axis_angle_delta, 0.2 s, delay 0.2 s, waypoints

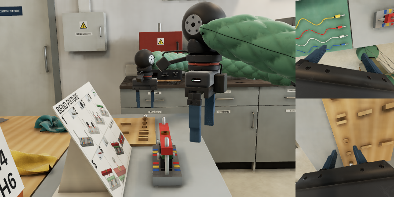R 792 -294 118, 0 0 -100, 100 -3 0, 51. L 678 452 233, 0 0 -100, -42 -91 0, 110. Camera 802 1063 420, -2 -98 -20, -100 2 -2

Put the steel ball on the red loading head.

right position: -0.2 -8.0 -1.0; rotation: -0.66 0.59 -0.47 0.4
left position: 0.0 0.0 0.0; rotation: -0.36 -0.23 0.90 0.9
